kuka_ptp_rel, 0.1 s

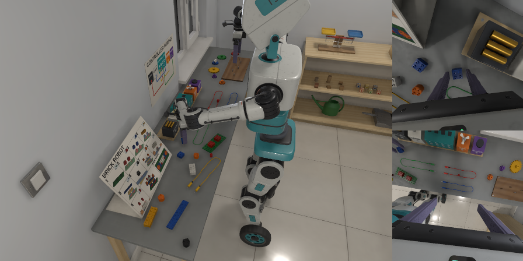R joints 94 96 -65 128 -72 112 -145, 270 -410 1096, 0 0 -100, 0 -100 0, 128. L joints 72 10 -103 67 79 -69 -88, 492 41 757, 0 0 -100, 50 -86 0, 52. Torso joints 402. Base. Camera 66 1166 1897, 22 -71 -67, -96 -27 -3

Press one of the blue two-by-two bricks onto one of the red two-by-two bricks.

R: PTP_REL {A1 -0.01, A2 0.02, A3 -0.02, A4 -0.03, A5 -0.02, A6 -0.02, A7 -0.05}
L: PTP_REL {A1 -0.22, A2 -0.16, A3 -0.04, A4 -0.36, A5 -0.08, A6 0.16, A7 -0.14}
